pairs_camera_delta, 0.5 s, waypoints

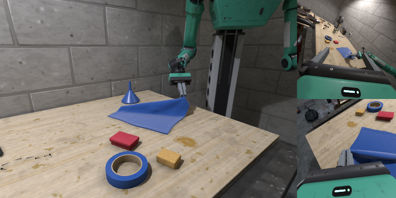R 171 -25 784, 6 82 -57, -100 3 -5, 4. L 578 -172 562, -99 10 -5, -11 -67 74, 110. Camera 323, -1 -95 -31

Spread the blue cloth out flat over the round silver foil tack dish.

R: position x=+49 y=+66 z=+28 rotation rx=+0.1 ry=-2.5 rz=-0.8 grip=-4 | L: position x=+0 y=+0 z=+0
